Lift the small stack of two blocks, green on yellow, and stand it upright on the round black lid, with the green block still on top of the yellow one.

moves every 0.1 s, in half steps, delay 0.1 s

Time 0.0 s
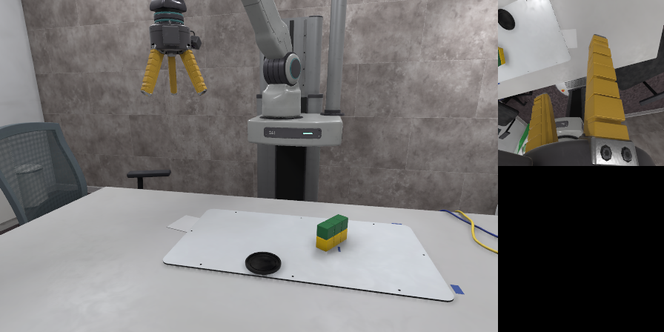C515 R456506426500600500403500526101e495419473

hold
R501500498
R505502497
R514504493500502500500
R523506489500504500497
R532508485500506500500
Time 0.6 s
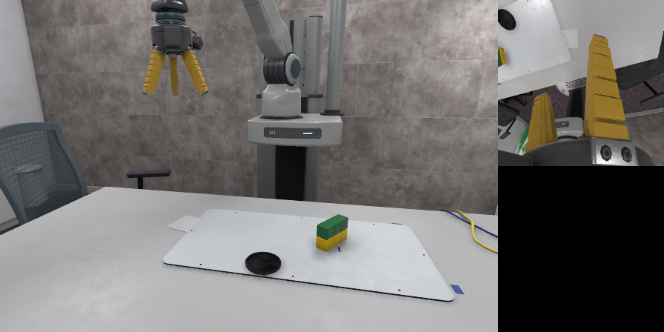C515 R458506425500600500404500527099e496419472

R540510482500508500500
R547512477500508500500
R552516474500510500495
R558518471500510500500
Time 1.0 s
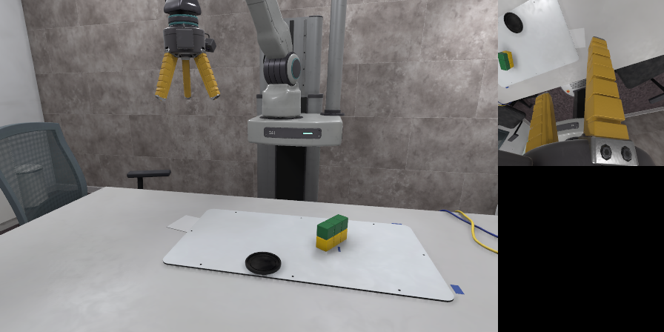C515 R466508421500600500405500531098e499419471

R562520469500510500496
R567522466500512500500
R571526464500514500496
R574528464500514500500
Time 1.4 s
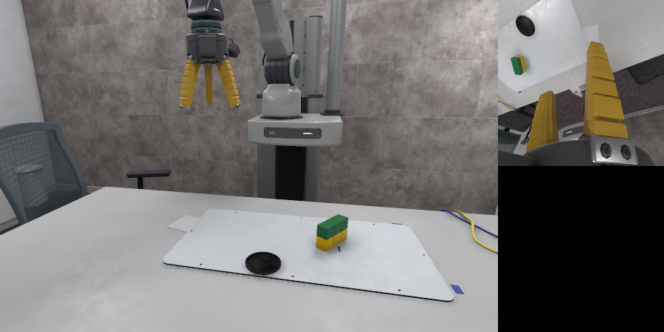C515 R481513413500600500409500540089e506420465

R577530464500512500496
R578530462500512500500
R577532461500514500496
R576536463500516500500
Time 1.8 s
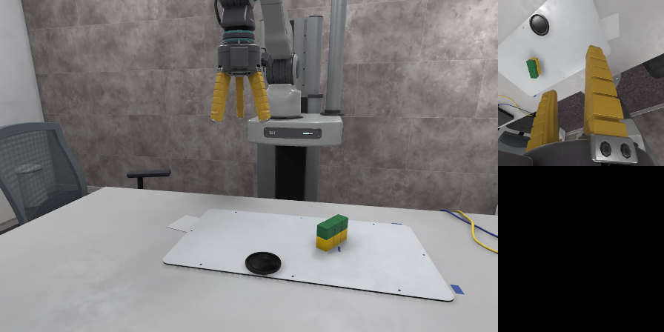C515 R496519406500600500412500548084e512422459

R576540463499514502496
R574542464497514500500
R570542466500514500496
R566544467500514500500
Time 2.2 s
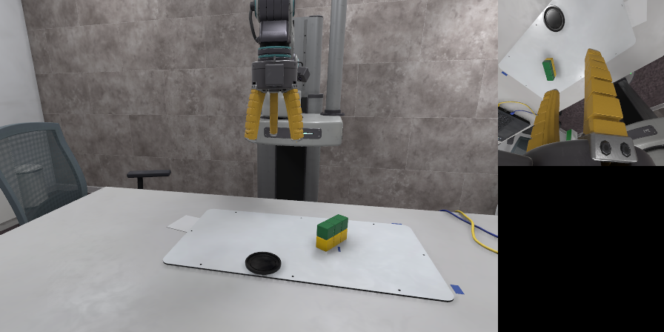C515 R513528398500600500419500558077e520428451

R563548468498512499497
R558552471497512500500
R551552476498512499496
R544552480500512500500
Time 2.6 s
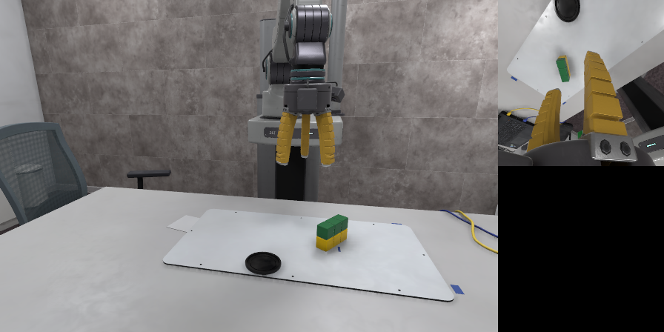C515 R529540390500600500426500567071e529440442

R536554484500510500500
R525552487498508499500
R518548492497508500497
R510542495498508499500
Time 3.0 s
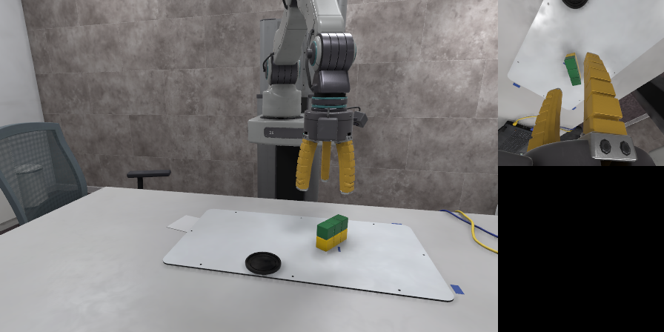C515 R536552387500600501431499572068e533448437

R505536497500506500500
R501526498
R500516500498502499500
R499508502
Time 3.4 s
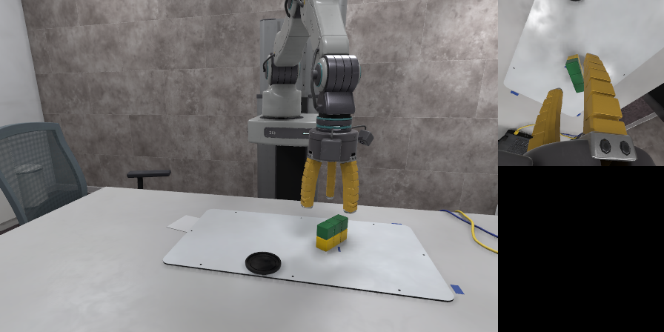C515 R538558386500600501433499575067e534453435

hold
R499500502500500500500
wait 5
R497498503
hold
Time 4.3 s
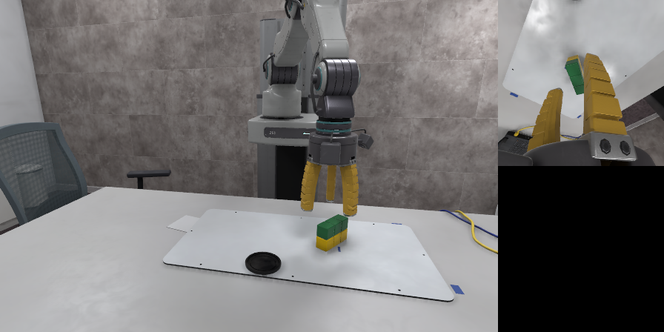C515 R538560386500600500434500575067e534453434

R497498500
hold
hold
R499504502
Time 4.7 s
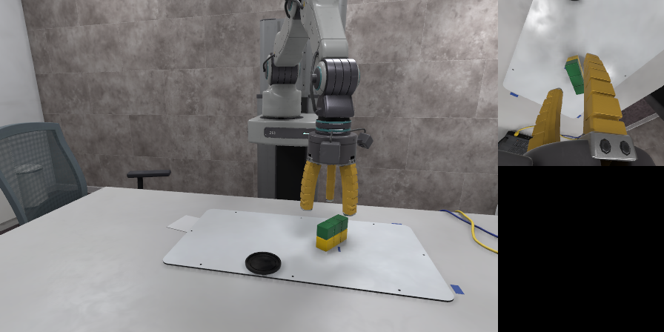C515 R538559386500600500434500575067e533453434

R502508501
R502514501
R500520500
R500524500
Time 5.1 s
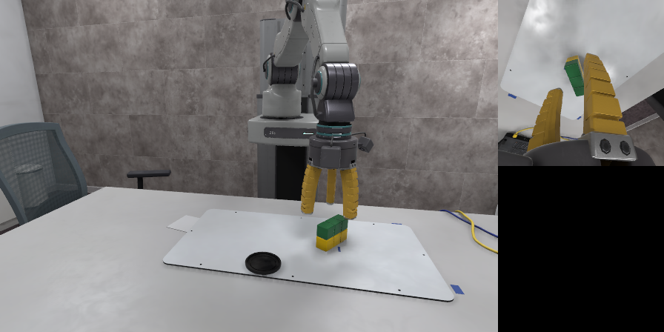C515 R538563386500600500434500575067e534455433

R500528500
R500530500
R500532500
R502530501
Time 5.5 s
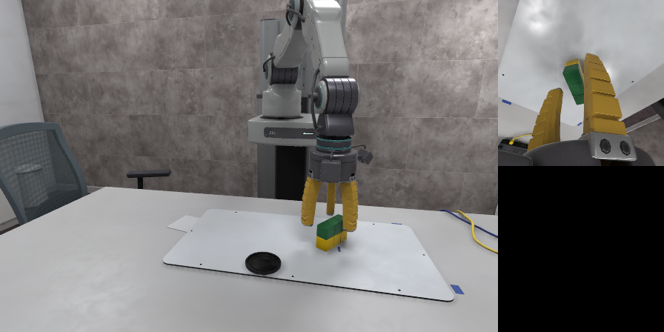C515 R538568386500600500434500575067e534459432

R502528501
R499526502
R499522502
R499514502
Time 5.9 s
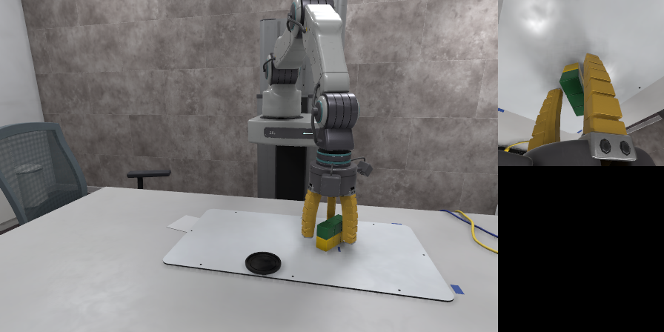C515 R539575386500600500434500575067e534465430

R500508500
hold
hold
R499498502500500500488
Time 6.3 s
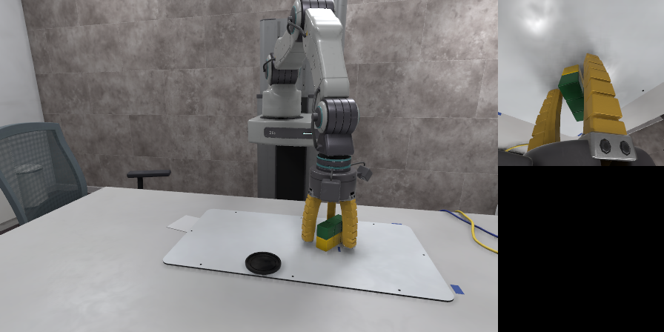C515 R539576386500600500434500575067e535466430

hold
hold
hold
hold
hold
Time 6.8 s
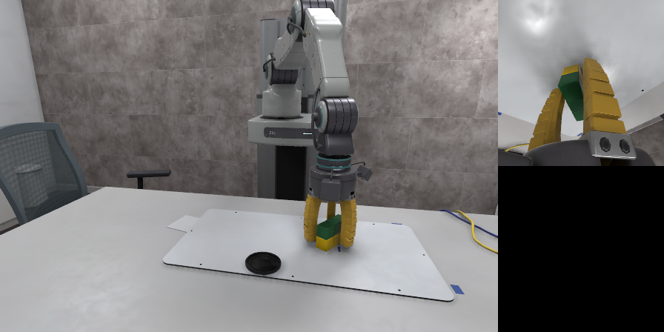C515 R539576386500600500434500575056e535466430

R497500500500500500490
hold
hold
hold
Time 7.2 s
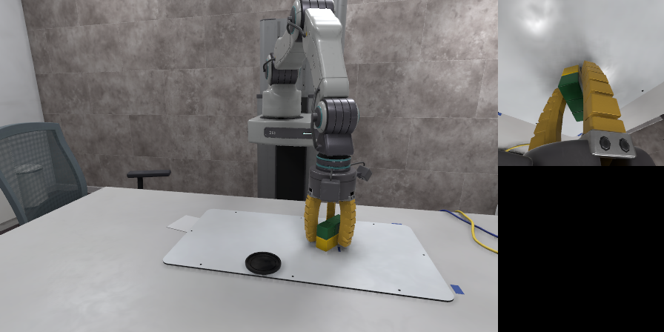C515 R539576386500600500434500575048e534466430

R499498502500500500493
hold
hold
R500500500500500500493
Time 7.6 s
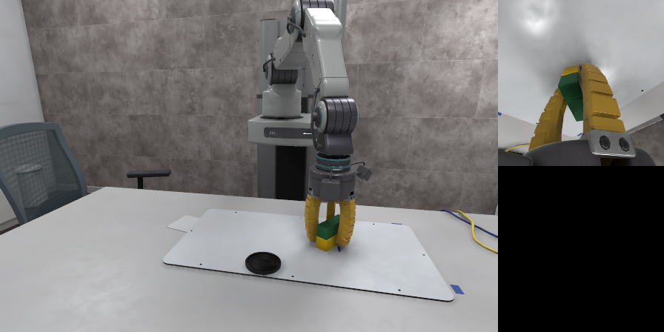C515 R539576386500600500434500575042e534466430

hold
R499500502
hold
R499500502500500500490
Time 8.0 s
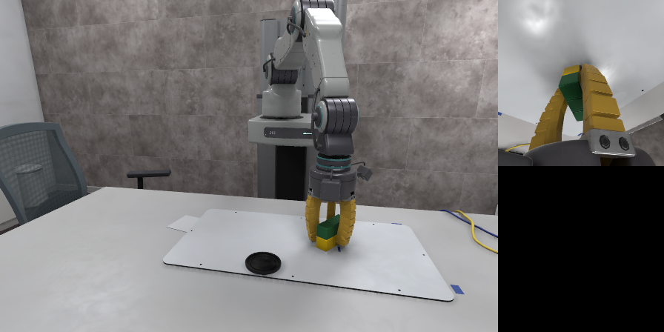C515 R539576386500600500434500575038e535466430

R499500502500500500490
R499500502500500500490
R499502502500500500494
R499502502500500500490
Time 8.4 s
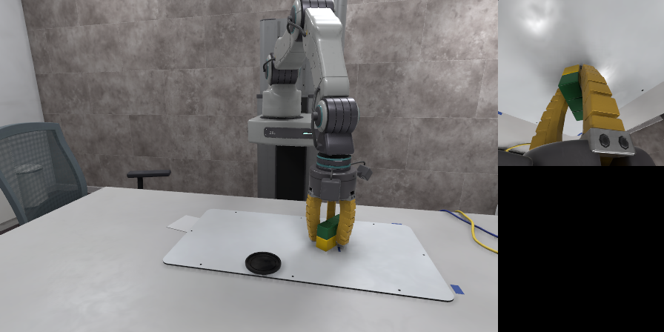C515 R539576386500600500434500575036e535466430

R499502502500500500490
R499502502500500500490
hold
hold
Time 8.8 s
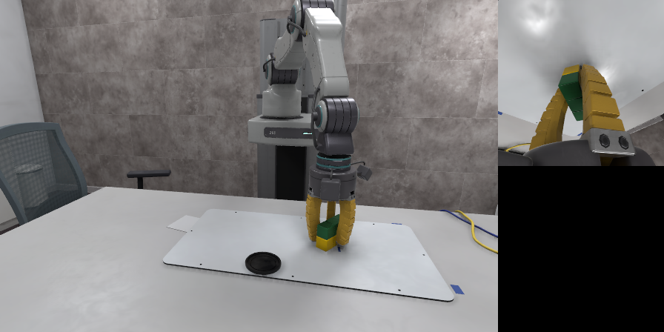C515 R539576386500600500434500575035e535466430

R499502502500500500490
R499502502500500500490
R499502502500500500490
hold
hold
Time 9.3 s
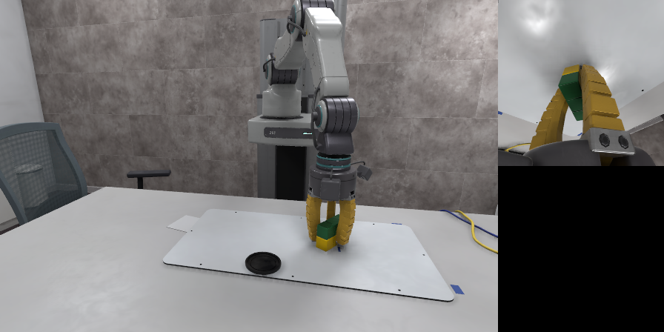C515 R539576386500600500434500575035e535465430

hold
R499500502
R499498502
R497494500
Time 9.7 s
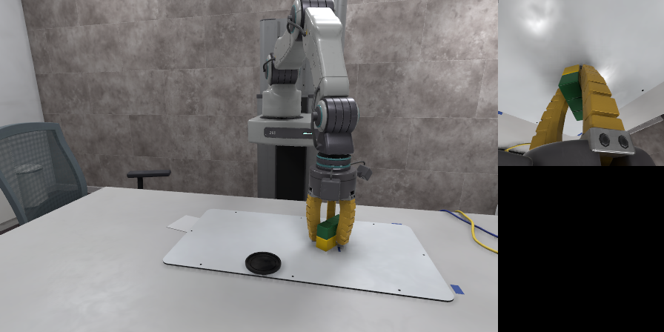C515 R539576386500600500434500575035e535465430

R496488499500500500490
R496484499500500500490
R493482499500500500490
R491482498
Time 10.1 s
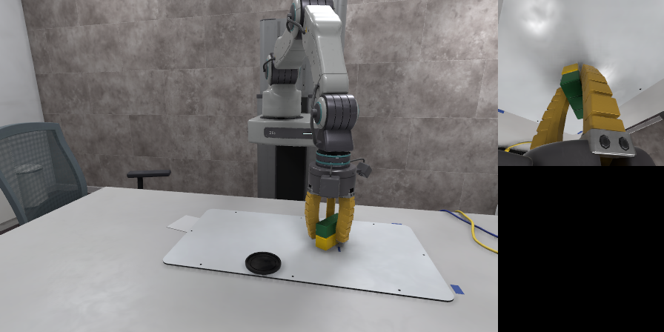C515 R538574386500600500434500575037e534464431

R487482497
R484480494
R481480491
R478482489
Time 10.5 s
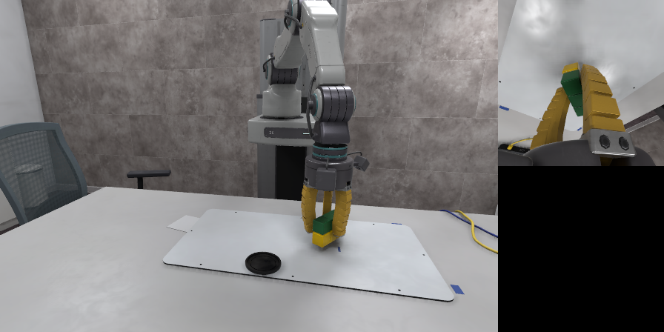C515 R536570384500600500434500575036e532461431

R475482489500500500489
R472484489
R471488488
R469492486
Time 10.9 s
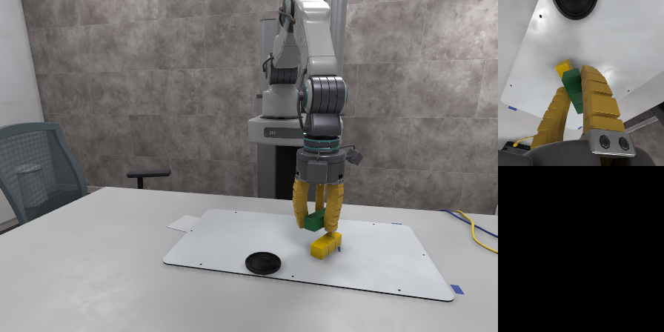C515 R531567382500600500434500575035e529461431

R469492486
R467494487
R466494484
R466496484
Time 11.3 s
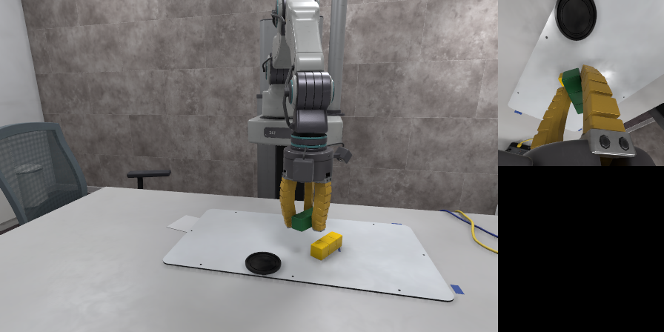C515 R524565379500600500434500575035e525462431

R468498485
R468500485
R465500485
R467502487
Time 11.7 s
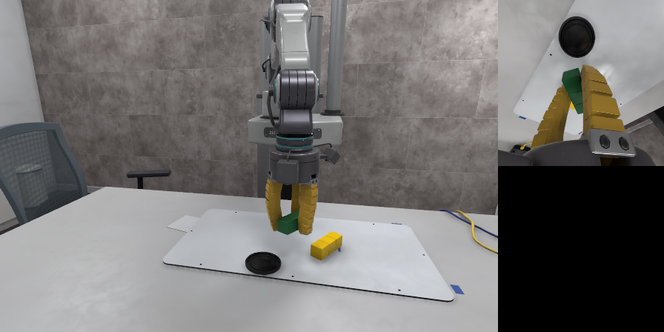C515 R517565375500600500434500575035e521466430

R469502486
R471506488
R472506486
R474508487
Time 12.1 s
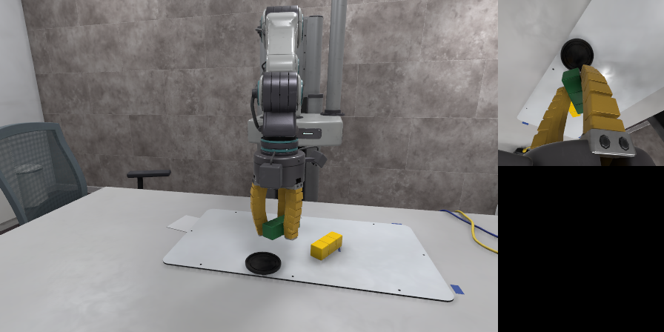C515 R511565372500600500434500575035e517471429

R475508489
R478512491
R481512491
R484512494
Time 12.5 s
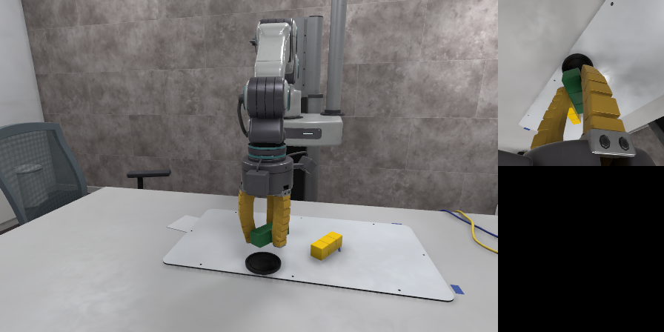C515 R505568369500600500434500575035e514479428

R490512496
R494510498
R496510499
R497506500
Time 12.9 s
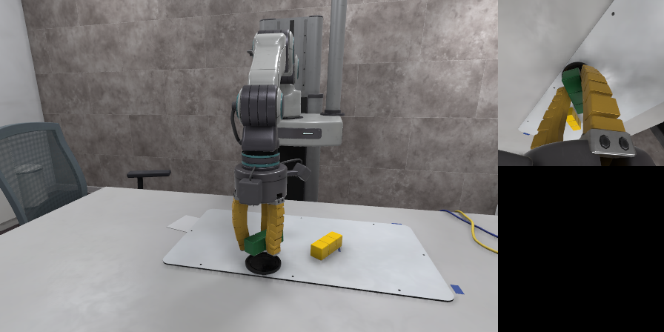C515 R503570368500600500434500575035e513483428

R499504502
R499502502
hold
hold
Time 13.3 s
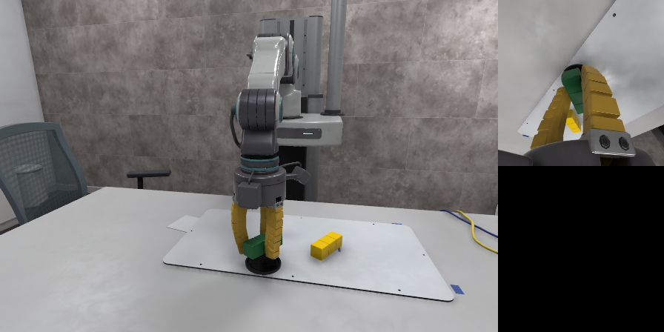C515 R503572368500600500434500575035e513484428

hold
R500496500
R502492501
R505490504
R509488505
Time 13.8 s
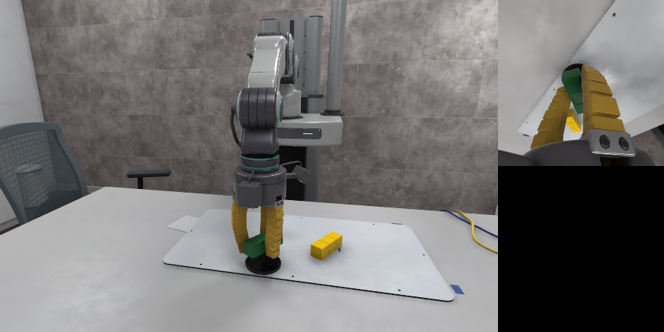C515 R504571368500600500434500575035e513483428

R516486506
R522486509500498500500
R525488511
R529490512500498500500
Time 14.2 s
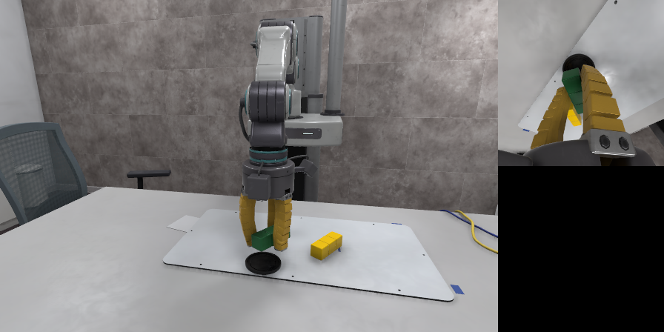C515 R508568370500600500433500575035e516477428

R532492512
R533494513
R535494515500498500500
R538496515
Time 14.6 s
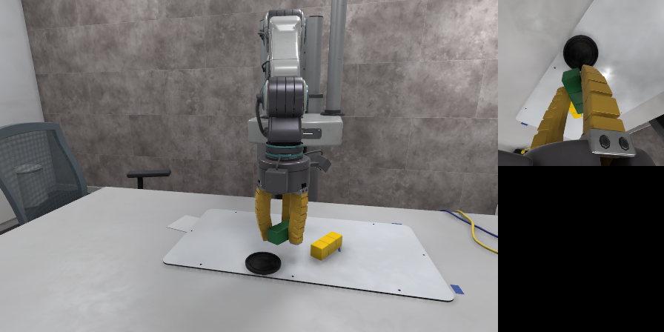C515 R515567372500600500433500574035e519472429

R536498513500498500500
R538500515
R535500515500498500500
R533502513
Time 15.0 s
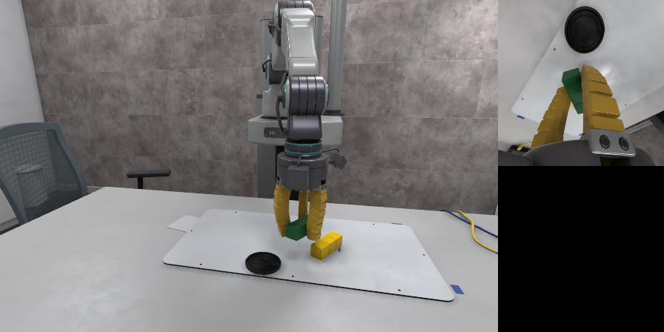C515 R523567375500600500432500573035e524468429

R532504512500498500500
R530506511
R525506511500498500500
R520508510
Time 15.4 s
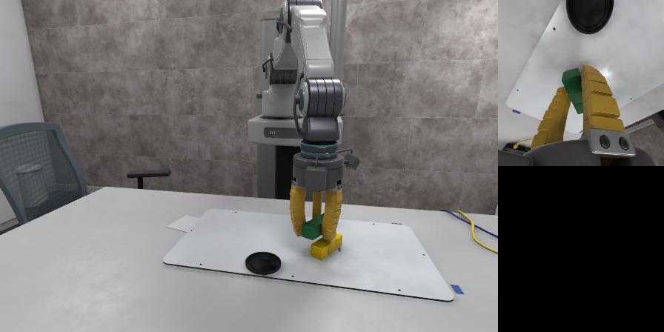C515 R530568377500600500431500572035e528466430

R517510507
R513510506
R506508502
R502506501
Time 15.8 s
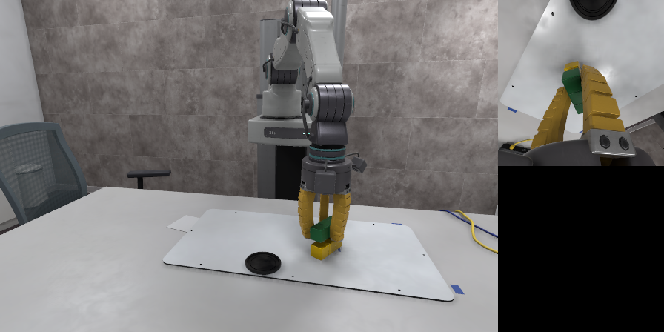C515 R534570379500600500430500572035e531466430

R499502502500498500500
hold
hold
hold
R498500499
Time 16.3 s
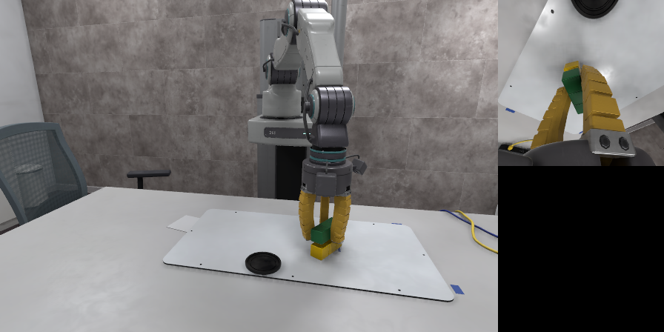C515 R534571379500600500430500571035e531467429

R500504500
R500506500
R499504502
R499504502
